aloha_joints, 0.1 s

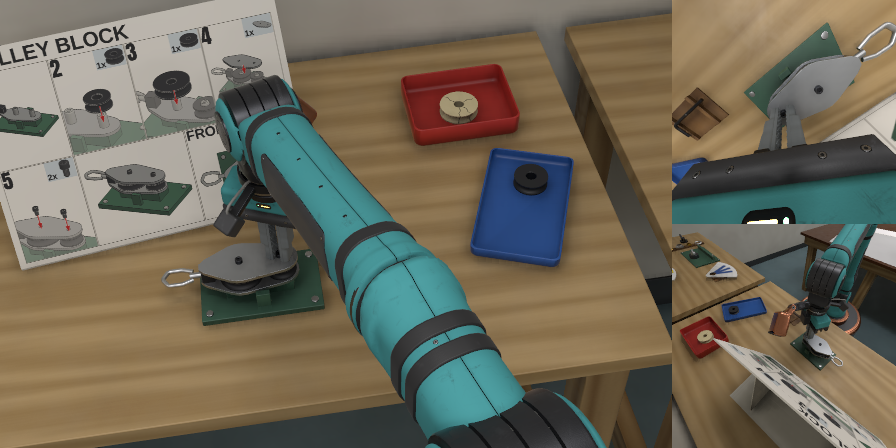R joints 48 11 91 0 77 41, 534 -528 913, 1 0 -100, 100 1 1, 8. Base. Camera 154 231 1877, 25 -63 -74, -95 -30 -6
[0.842, 0.194, 1.595, 0.006, 1.342, 0.713, 0.08, 0.000, 0.000, 0.000]

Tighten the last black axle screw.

[0.840, 0.196, 1.594, -0.001, 1.350, 1.381, 0.00, 0.000, 0.000, 0.000]
